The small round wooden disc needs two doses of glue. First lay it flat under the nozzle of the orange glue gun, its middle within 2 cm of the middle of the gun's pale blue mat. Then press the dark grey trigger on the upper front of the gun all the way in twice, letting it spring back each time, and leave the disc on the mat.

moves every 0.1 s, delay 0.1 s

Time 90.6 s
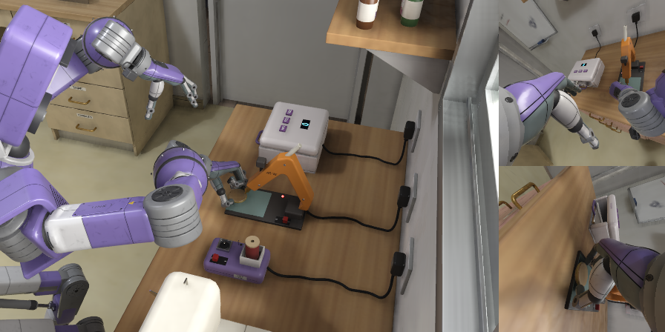C541 R489733484553579468552500585032t514515608i516578608m506545564r490542557e460668408 L447675501500600500413500451096t515512623i521394624m504394625r487393622e392662546

R500500500i500502501
R500500500i499502501
R499500501
R494500504500499500500
R489500508
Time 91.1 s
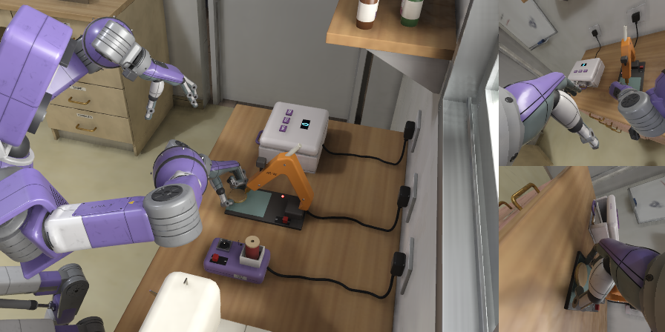C541 R488733484553579468552500585033t514514609i515580610m506545564r490542557e460668408 L448675501500600500413500451096t515512623i521394624m504394625r487393622e392662546

R486500510
R486501510i501499499e502503510
R491501506
Rm500499503r500499503
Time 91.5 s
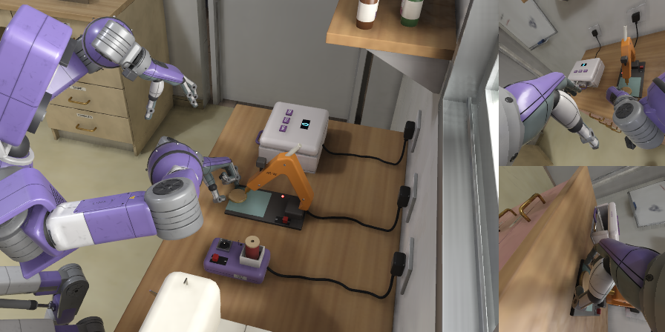C541 R483733488553579468552500586033t514514609i516579609m506545564r490542557e460669413 L447675501500600500413500451096t515512623i521394624m504394625r487393622e392661546

Rt501500500m500499505r500499505
Ri499500500m500499507r500499505
R500499500t502503498i500497499m500500507r500499506
Rt502508497i501492498m500500505
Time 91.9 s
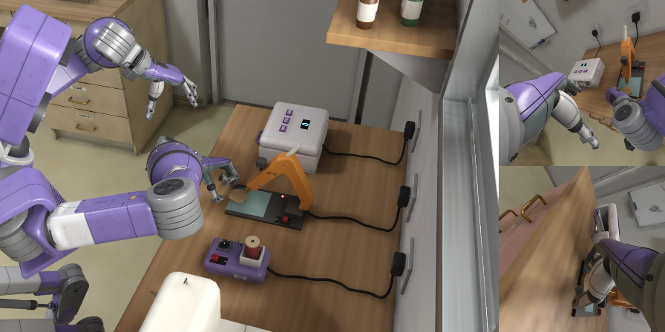C541 R483733488553579468552500586032t515515609i516579609m506543572r490541563e460669413 L448675501500600500413500451096t515512623i521394624m504394625r487393622e392661546

R500499499t502511498i501489499
Rt501510499i501489500
Rt501509499i501490500
Rt501506500i501495500
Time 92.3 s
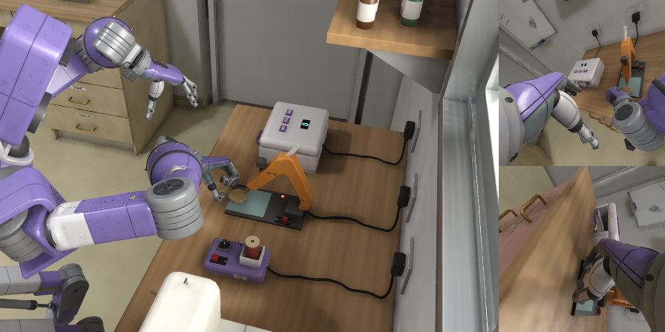C541 R483732487553579468552500586011t517528606i517565608m506544574r490540566e460669412 L448675501500600500413500451096t515512623i521394624m504394625r487393622e392661546

Ri501496500
Rt500500501i500499500
Rt500500498i501492497m500500499r500500499
Rt500499500i500499500m500500501r500500501
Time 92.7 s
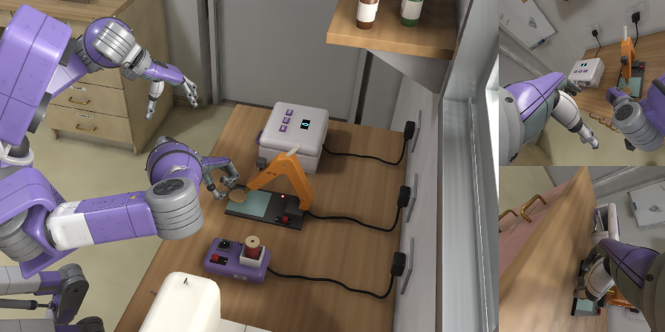C541 R483732487553579468552500586008t517530607i518562607m506543574r490540566e460669412 L448675501500600500413500451096t515512623i521394624m504394625r487393622e392661546

Rt500502499i500499500m500500501r500500501
Rt501509497i501495498m500500499r500500499
Rt500502500i500501500m500501500r500500499
Rt500500501m500501500r500500499
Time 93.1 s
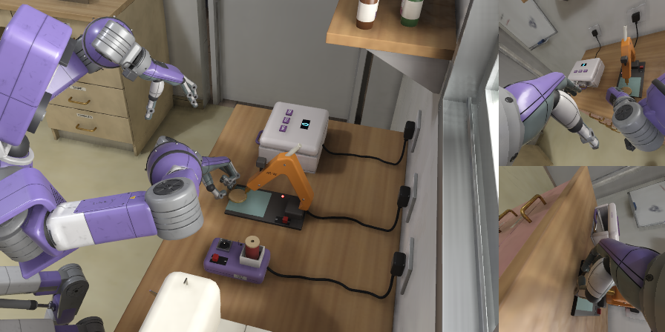C541 R483733487553579468552500586000t518535604i519557606m506544573r490540565e460669412 L448675501500600500413500451096t515512623i521394624m504394625r487393622e392661546

R501499500m500500501r500500501
R504499498
R507500496
R509500494
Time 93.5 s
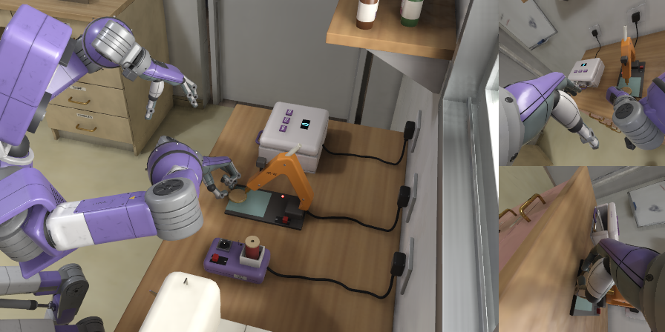C541 R484732487553579468552500586005t518532606i518561607m506544574r490540566e460668411 L447675501500600500413500451096t515512623i521394624m504394625r487393622e392661546

R509500494
R508500494501500500500
R508500494
R508500494
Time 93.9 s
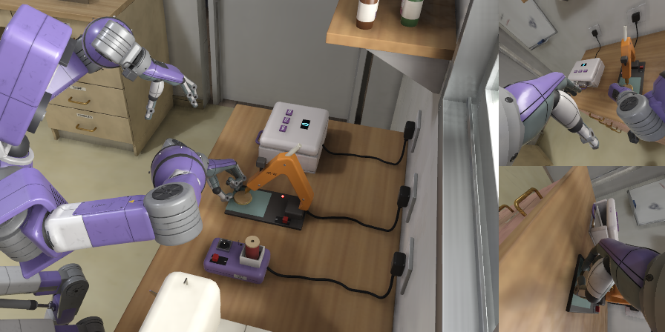C541 R488732484553579469551499586005t518532606i518561607m506544574r490540566e460668408 L447675501500600500413500451096t515512623i521394624m504394625r487393622e392661546

R508500494
R505500497
hold
hold
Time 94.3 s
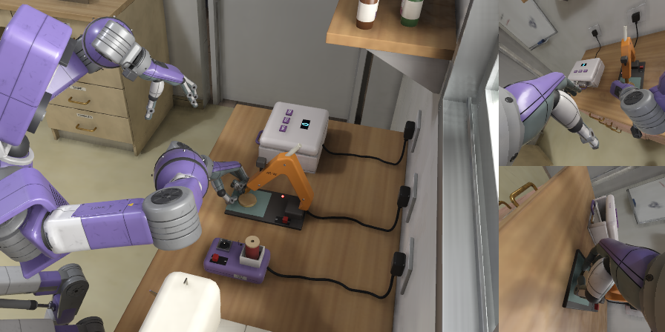C541 R490732483553579469551499586005t518532606i518561607m506544574r490540566e460668406 L448675501500600500413500451096t515512623i521394624m504394625r487393622e392661546

hold
R494494504e500500504
R489487508500501500500e500497508
R488475508500504501500
R491463506501507502500
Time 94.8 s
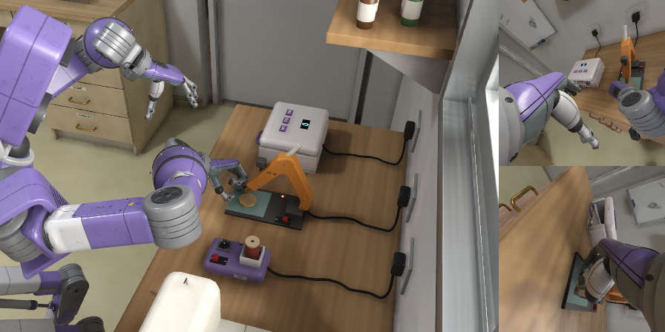C541 R487728485553579469552499585005t518532606i518561607m506544574r490540566e460666409 L448675501500600500413500451096t515512623i521394624m504394625r487393622e391661546

R495455501502509504500e493477502
R499449499503510504500e492478499
R502446496503511504500e492478498
R505443496504511504500e491476499
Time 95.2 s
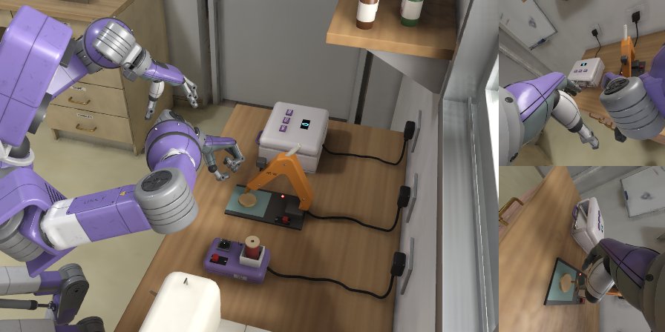C541 R485710485544583465563499577005t518532606i518561607m506544574r490540566e457657409 L448675501500600500413500451096t515512623i521394624m504394625r487393622e392662546

R513450493503510504500e492481498
R522457490502509503500e493487497
R530470489501506502500e496494496
R533481490501503501500e499499497
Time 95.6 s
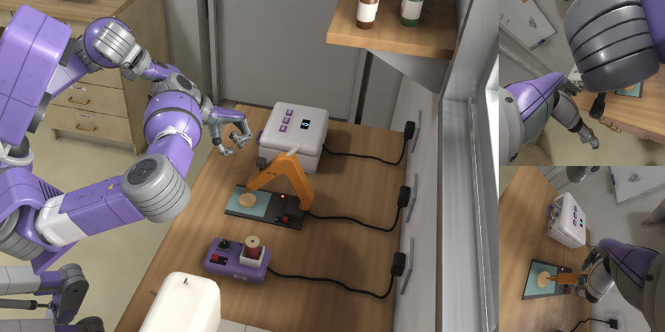C541 R491690482535586463573500568005t518532606i518561607m506544574r490540566e454651408 L448675501500600500413500451096t515512623i521394624m504394625r487393622e392662546

R529489492e501501498
R521496495
R510499498500500499500
R504500499
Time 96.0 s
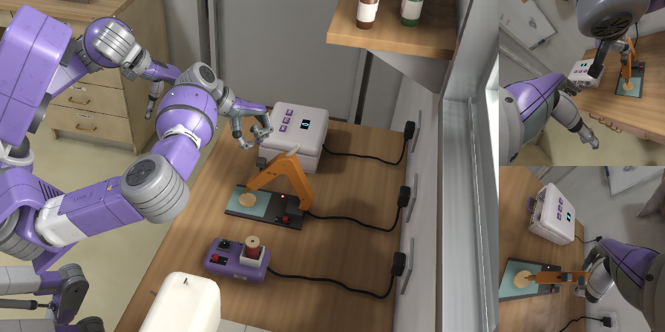C541 R502686479533587463574500567005t518532606i518561607m506544574r490540566e454651407 L448675501500600500413500451096t515512623i521394624m504394625r487393622e392661546

hold
hold
Ri499501501
Rt512506502i499508505m500499504r500500501
Rt534521499i497535511m498509530r500500518
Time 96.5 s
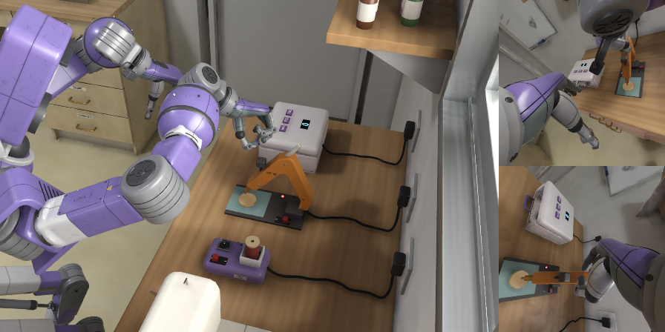C541 R502686479534587463574499567005t524535608i517566611m506543577r490540567e454651407 L448675501500600500413500451096t515512623i521394624m504394625r487393622e392662546

Rt545539489i501561502m496552551r497523546
Rt536551475i507566488m498597532r494574548
Rt509553467m500596500r493601514
Rt493537475i508519488r496581486
